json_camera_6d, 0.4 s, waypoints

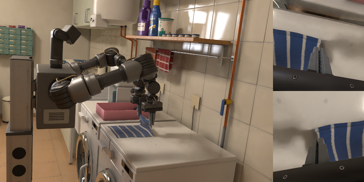R 85 181 1519, -2 98 20, -94 5 -35, 3. L 19 144 1689, -2 98 20, 94 -5 34, 3. Base. Camera 1375, 8 -98 -18
{"right": {"position": [0.085, 0.181, 1.519], "rotation": [0.350, 0.198, -0.915, -0.936, 0.051, -0.347], "gripper": 0.003}, "left": {"position": [0.019, 0.144, 1.689], "rotation": [-0.347, -0.199, 0.917, 0.938, -0.050, 0.344], "gripper": 0.003}, "base": [0.000, 0.000, 0.000]}

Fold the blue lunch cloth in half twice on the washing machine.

{"right": {"position": [0.046, 0.171, 1.504], "rotation": [0.351, 0.197, -0.915, -0.936, 0.054, -0.347], "gripper": 0.006}, "left": {"position": [-0.020, 0.134, 1.672], "rotation": [-0.347, -0.199, 0.917, 0.938, -0.051, 0.344], "gripper": 0.000}, "base": [0.000, 0.000, 0.000]}
